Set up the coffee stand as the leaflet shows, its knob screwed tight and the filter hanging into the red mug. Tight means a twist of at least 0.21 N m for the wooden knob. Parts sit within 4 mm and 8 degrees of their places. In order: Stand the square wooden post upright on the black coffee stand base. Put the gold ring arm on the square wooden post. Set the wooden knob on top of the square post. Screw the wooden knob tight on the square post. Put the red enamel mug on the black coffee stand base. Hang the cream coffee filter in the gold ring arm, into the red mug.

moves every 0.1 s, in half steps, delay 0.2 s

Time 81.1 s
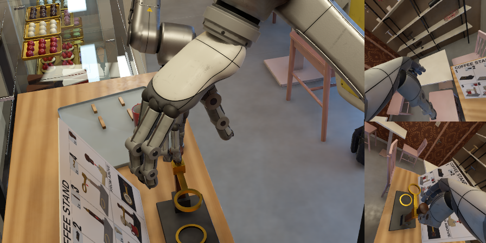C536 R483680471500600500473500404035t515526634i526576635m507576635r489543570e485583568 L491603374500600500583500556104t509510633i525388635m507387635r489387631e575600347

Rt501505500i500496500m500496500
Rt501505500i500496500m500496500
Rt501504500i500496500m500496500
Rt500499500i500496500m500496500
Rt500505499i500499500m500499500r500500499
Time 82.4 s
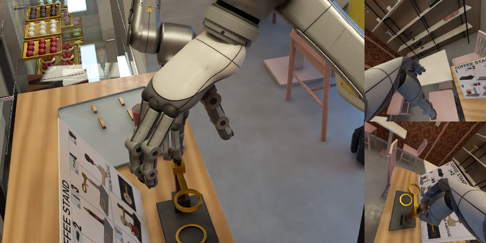C536 R483680471500600500473500404022t515532634i525570635m507570635r489543565e485583568 L491603375500600500583500556104t509510633i525388635m507387635r489387631e575600347

Rt500501500i500501500m500501500r500500502
Rt500499500
Ri500501500m500501500
Rt500500499i500501500m500501500
Rt500500499i500502500m500502500
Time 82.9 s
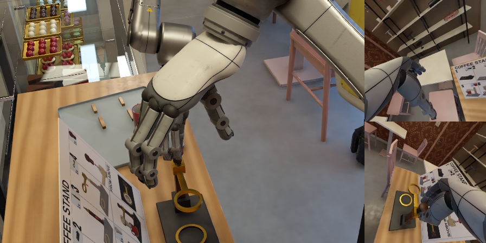C536 R483680471500600500473500404026t515529634i525571635m507572635r489544566e485583568 L491603374500600500583500556104t509510633i525388635m507387635r489387631e575600347

Rt500497500i500503500m500504500
Rm500503500
Ri500502500
Rt500498500i500502500m500501500r500500502
Rr500500503
Rm500501500r500500504
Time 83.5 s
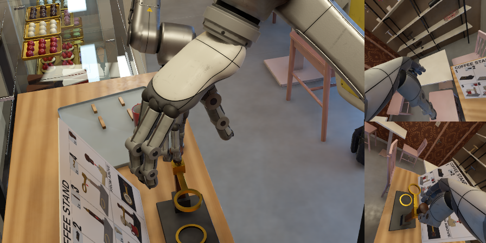C536 R483680471500600500473500404033t515526634i525575635m507575635r489544567e485583568 L491603374500600500583500556104t509510633i525388635m507387635r489387631e575600347

hold
Ri500501500
Rt500502501i500499501m500497501r500500501
Rt501504501i500497501m500496501
Rm500495500
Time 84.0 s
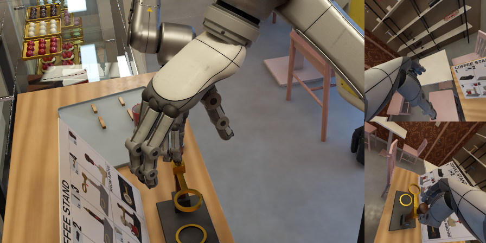C536 R483680471500600500473500404035t514525634i525576635m507576635r489544571e485583568 L491603374500600500583500556104t509510633i525388635m507387635r489387631e575600347

Rt501505500i500494500m500495500
Rt500504499i500497499m500497499
Rt501512497i500495498m500495498r500500498
Rt502518494i499493497m500492496r500500497
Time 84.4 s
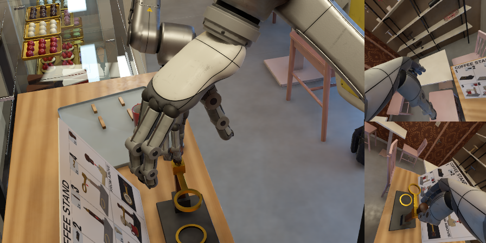C536 R483680471500600500473500404025t515530634i525570635m507571636r489544571e485583568 L491603375500600500583500556104t509510633i525388635m507387635r489387631e575600347

Rt501518494i499493498r500500497
Rt501516496r500500497
Rt501515496m499492497r500500497
Rt501515496r500500497
Rt501515496r500500497
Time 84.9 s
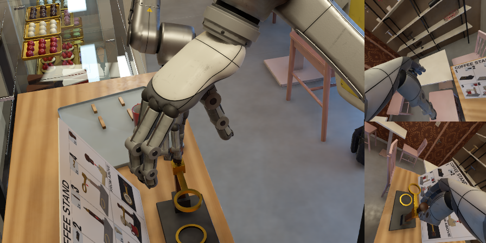C536 R483680471500600500473500404022t515531634i525569635m507570635r489544567e485583568 L491603375500600500583500556104t509510633i525388635m507387635r489387631e575600347

Rt501515496r500501497
Rt500508498i500497499m500496499r500500499
Rt500501500i500500501m501500500r500500502
Rt500499500i500501500m500501500
hold
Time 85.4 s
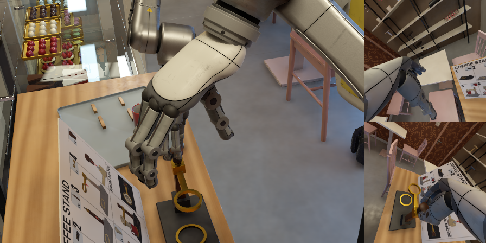C536 R483680471500600500473500404023t515531634i526570635m506570635r489544564e485583568 L491603375500600500583500556104t509510633i525388635m507387635r489387631e575600347

Rt500500499i500501500m500501500
Rt500499500i500502500m500502500
Rt499497500i500504500m500504500
Rt499496500i500503500
hold
Ri500502500m500502500r500500503
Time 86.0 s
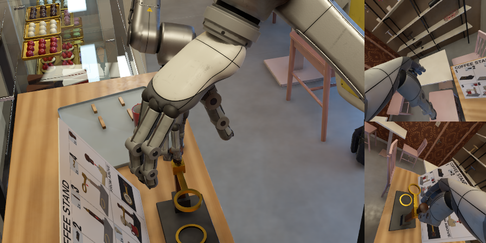C536 R483680471500600500473500404030t515527634i526573635m506574635r489544566e485583568 L491603374500600500583500556104t509510633i525388635m507387635r489387631e575600347

Rr500499504
Rr500500504
Ri500501500r500500503
hold
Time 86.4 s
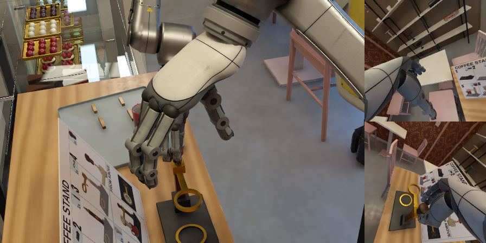C536 R483680471500600500473500404035t514525634i526575635m506576635r489543569e485583568 L491603374500600500583500556104t509510633i525388635m507387635r489387631e575600347

Rt500503500i500498500m500497500
Rt501504500i500497500m500496500
Rt501504500m500496500
Rt501504500i500497500m500496500
Ri500497500m500496500
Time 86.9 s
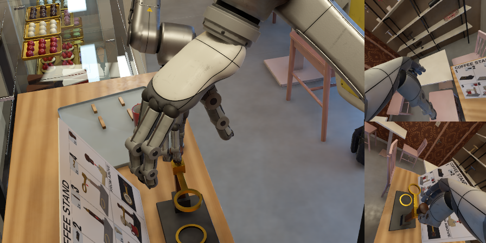C536 R483680471500600500473500404030t515528634i526574635m506573635r489544571e485583568 L491603374500600500583500556104t509510633i525388635m507387635r489387631e575600347

Rt500498500i500497500
Rt500499500i500501500m501500500
Rt501507499i500499500m500497499r500500499
Rt501512497i499497499m500496498r500500497
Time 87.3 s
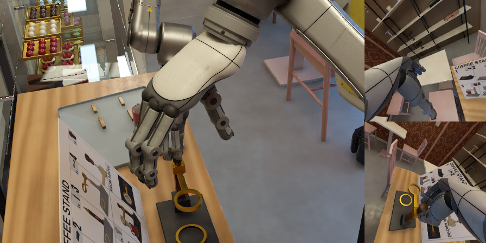C536 R483680471500600500473500404026t515528634i526570635m506570635r489544571e485583568 L491603375500600500583500556104t509510633i525388635m507387635r489387631e575600347

Rt501511497
Rt501511497i499496499m500494498r500500497
Rt501513497i500495499m500493498r500500497
Rt501515496i499494498m500491497r500500497
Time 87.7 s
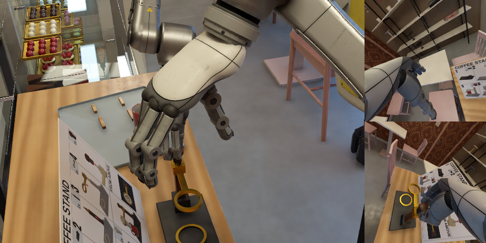C536 R483680471500600500473500404023t515531633i525570635m507570635r489544568e485583568 L491603375500600500583500556104t509510633i525388635m507387635r489387631e575600347

Rt501515496i499494499r500500497
Rt501516496r500501497
Rt500508498i500497499m500496498r500500499
Rt500500499i501500500m499500500r500500502
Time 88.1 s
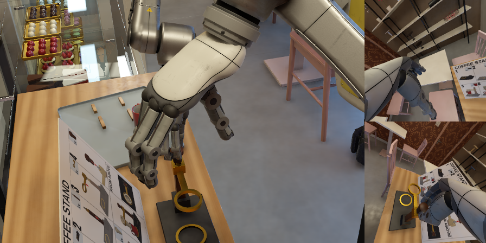C536 R483680471500600500473500404022t515531634i525569635m507569635r489544565e485583568 L491603375500600500583500556104t509510633i525388635m507387635r489387631e575600347

Rt500499500i500501500m500501500
Ri500501500m500501500
Rt500499500i500502500m500501500
Rm500502500
Rt500497500i500504500m500504500
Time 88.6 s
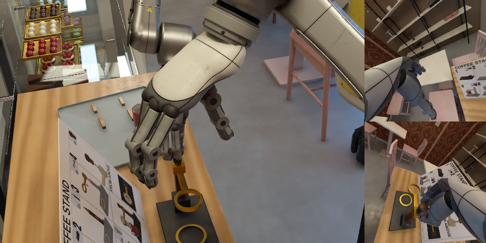C536 R483680471500600500473500404027t515528634i526571635m507571635r489544566e485583568 L491603374500600500583500556104t509510633i525388635m507387635r489387631e575600347

Ri500502500
Ri500502500m500503500r500500501
Ri500502500m500502500r500500503
Rt500499500m500502500r500500504
hold
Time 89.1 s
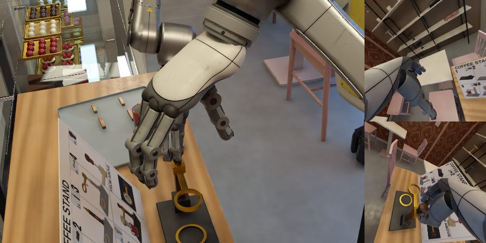C536 R483680471500600500473500404033t515526634i526574635m507575635r489544567e485583568 L491603374500600500583500556104t509510633i525388635m507387635r489387631e575600347

Ri500501500r500500502
hold
Rt500503500i500498500m500497500r500500501
Rt501504500i500497500m500495500
hold
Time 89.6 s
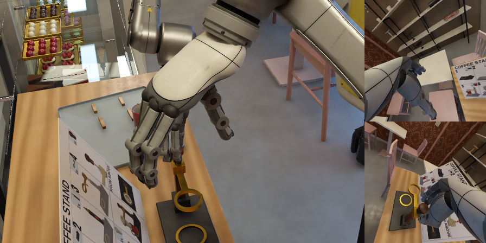C536 R483680471500600500473500404034t515526634i526576635m507576635r489544571e485583568 L491603374500600500583500556104t509510633i525388635m507387635r489387631e575600347

Rt500503500i500497500m500495500
Rt500503500i500497500
Rt500498500i500497500
Rt500499500i500501500m500499500
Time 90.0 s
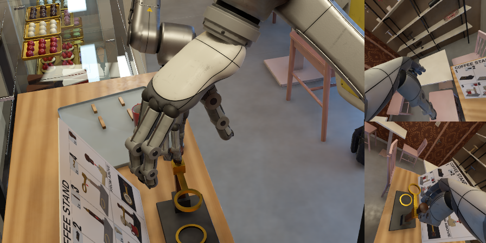C536 R483680471500600500473500404026t515529634i526572635m507571635r489544571e485583568 L491603375500600500583500556104t509510633i525388635m507387635r489387631e575600347

Rt500507499i499499500m500496499r500500499
Rt501512498i499497499m500495498r500500497
Rt501511498
Rt501511497i500496499m500493497r500500497
Rt501513496i500495499m499492497r500500497
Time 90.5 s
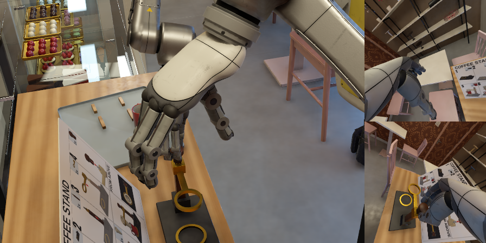C536 R483680471500600500473500404024t515530634i525570635m507570635r489544569e485583568 L491603375500600500583500556104t509510633i525388635m507387635r489387631e575600347

Rt501516496i499494499m499491497r500500497
Rt501515496r500500497
Rt501516496r500501497
Rt500508498i500497499m500496498r500500499
